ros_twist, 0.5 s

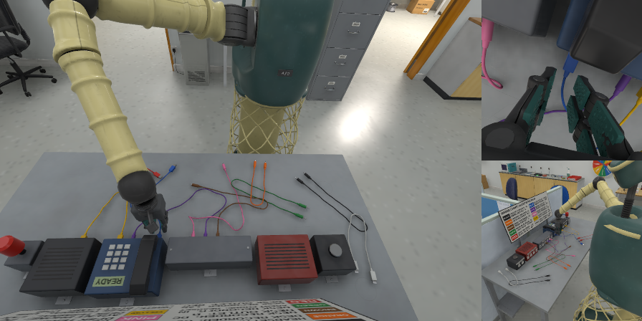R 717 -457 889, 0 0 -100, 9 -100 0, 27. Base. Camera 1024 -234 1593, -64 7 -77, 3 100 6

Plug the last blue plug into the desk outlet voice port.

twist: {linear: {x: -0.101, y: -0.011, z: 0.033}, angular: {x: 0.01, y: 0.01, z: 0.71}}
gripper: {position: 0.027}
cmd_vel: {linear: {x: 0.000, y: 0.000}, angular: {z: 0.000}}
